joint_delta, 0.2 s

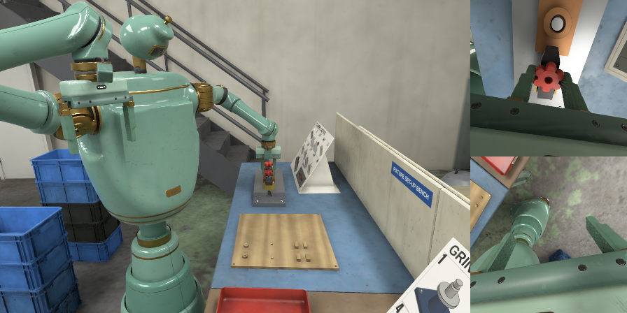R joints 141 65 -106 123 -105 129 -168, 328 -291 451, 0 0 -100, 0 -100 0, 110. L joints 96 124 -125 114 94 -72 135, 136 563 94, -1 0 -100, 86 51 0, 40. Torso joints 402. Base. Camera 925 -584 588, -63 73 -28, 76 64 -4

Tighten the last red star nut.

R500499500500500500500500 L500499499498500501495460 B500500500
